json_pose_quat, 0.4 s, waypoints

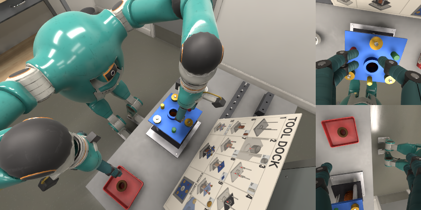R 437 -249 227, -17 1 -99, -99 1 17, 126, tips 0 -76 145, 12 74 146, -12 74 147. L 557 14 210, 0 0 -100, 7 -100 0, 34, tips 0 26 146, 12 -25 147, -12 -25 147. Base. Camera 626 -185 634, -32 34 -88, 79 61 -6
{"right": {"position": [0.437, -0.249, 0.227], "rotation": [0.056, 0.700, -0.709, -0.063], "gripper": 0.126, "thumb": [0.000, -0.076, 0.145], "index": [0.012, 0.074, 0.146], "middle": [-0.012, 0.074, 0.147]}, "left": {"position": [0.557, 0.014, 0.210], "rotation": [0.002, -0.999, -0.036, -0.002], "gripper": 0.034, "thumb": [0.000, 0.026, 0.146], "index": [0.012, -0.025, 0.147], "middle": [-0.012, -0.025, 0.147]}, "base": [0.000, 0.000, 0.000]}

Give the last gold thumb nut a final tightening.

{"right": {"thumb": [0.000, -0.075, 0.145], "middle": [-0.012, 0.073, 0.147]}, "left": {"position": [0.513, 0.040, 0.210], "rotation": [0.003, -0.921, -0.388, -0.004], "gripper": 0.035, "thumb": [0.000, 0.027, 0.146]}}
